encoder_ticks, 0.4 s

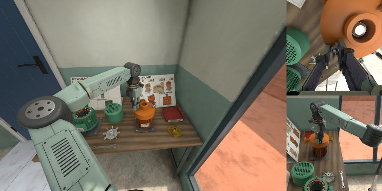R joints -46 109 83 96 70 95 -3, 730 -48 188, 0 0 -100, -76 -65 0, 15. Torso joints 611. Base. Camera 243 -16 599, 82 -15 -56, -18 -98 0
1530,3291,2989,3142,2842,3128,2013,15,611,0,0,2048

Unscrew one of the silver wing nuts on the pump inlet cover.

1529,3324,3016,3142,2816,3101,1423,0,611,0,0,2048
